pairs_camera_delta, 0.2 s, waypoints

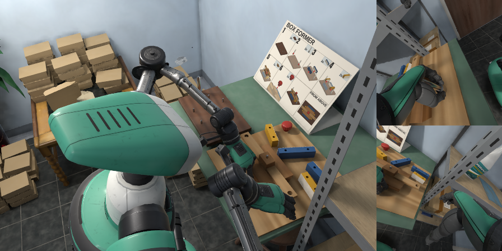R 194 219 803, 8 70 71, 98 -20 9, 96, tips 15 -12 123, 21 106 124, 4 106 125, -13 107 122, -28 104 102. L 176 175 1093, 7 70 71, -61 -53 59, 16, tips 16 -33 123, 23 -63 125, 6 -65 124, -10 -41 58, -21 -40 53. Base. Camera 1743, -8 -70 -71

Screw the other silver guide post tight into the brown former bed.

R: position x=+0 y=+0 z=+0 index index_x=+0 index_y=+0 index_z=+0 ring ring_x=+0 ring_y=+0 ring_z=+0 | L: position x=-1 y=-13 z=-13 rotation rx=+0.1 ry=+0.1 rz=+0.1 grip=-16 thumb thumb_x=+2 thumb_y=-25 thumb_z=-11 index index_x=-2 index_y=+13 index_z=-4 middle middle_x=+0 middle_y=+13 middle_z=-6 ring ring_x=+0 ring_y=+0 ring_z=-1 little little_x=+0 little_y=+0 little_z=-1 | base forward=+0 left=+0 turn_left=+0.0
